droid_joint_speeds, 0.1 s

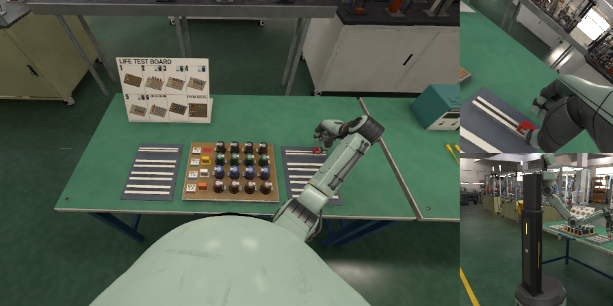R joints 44 34 82 24 -87 -37, 626 -385 88, 0 1 -100, 100 -2 0, 31, tips 20 31 149, 30 81 150, 8 81 150, -13 48 80. Torso joints 600. Base. Head 0 55. Camera 102 0 769, 57 0 -82, 0 -100 0

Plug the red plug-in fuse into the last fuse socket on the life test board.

[0.01, 0.00, -0.04, 0.00, 0.04, -0.02, 0.73, 0.000, 0.000, 0.000, 0.000, 0.000, 0.000, 0.000, 0.000, 0.000, 0.000, 0.000, 0.000, 0.000, 0.000, 0.000, 0.00, 0.00, 0.00]
